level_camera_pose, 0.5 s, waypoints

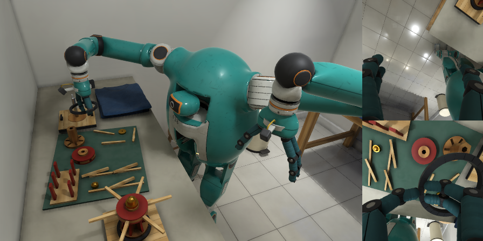R -353 564 849, 1 100 -1, -59 1 81, 6, tips 0 -13 129, 12 10 131, -12 10 130. L 230 426 462, 0 100 0, -75 0 66, 126, tips 0 75 145, 12 -74 147, -12 -74 147. Base. Camera 792, 2 57 82, 100 -4 0
R412641462501600499441501581006t500500500i500500500m500500500 L557606365500600500425500566126t500500500i500500500m500500500 B500500500

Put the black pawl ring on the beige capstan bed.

R376641489500600499492501600000t500504498i500495498m500496498
